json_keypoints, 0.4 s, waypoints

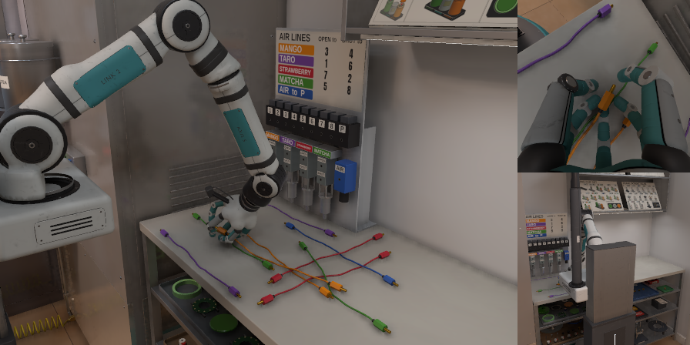R 506 67 33, -16 63 -76, 98 0 -21, 29, tips 0 -26 147, 43 -14 147, 15 20 147, -9 13 147, -12 -4 146. Base. Camera -84 -932 594, 55 77 -32, 81 -58 0
{"arm": {"points": [525.4, -9.3, 123.3, 482.2, 66.7, 37.7, 529.9, 66.9, 27.6], "thumb": [0.0, -26.4, 146.6], "index": [42.9, -13.9, 146.8], "middle": [14.6, 20.0, 146.8], "ring": [-9.4, 12.9, 146.8], "little": [-11.9, -4.1, 146.5]}, "base": [0.0, 0.0, 0.000]}

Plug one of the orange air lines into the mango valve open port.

{"arm": {"points": [525.2, -8.9, 123.3, 483.5, 67.1, 37.2, 528.2, 67.2, 27.8], "thumb": [0.0, -21.5, 146.7], "index": [37.9, -12.3, 146.7], "middle": [12.1, 16.5, 146.8], "ring": [-9.2, 13.0, 147.1], "little": [-11.0, -3.8, 146.7]}, "base": [-0.1, -0.2, 0.000]}
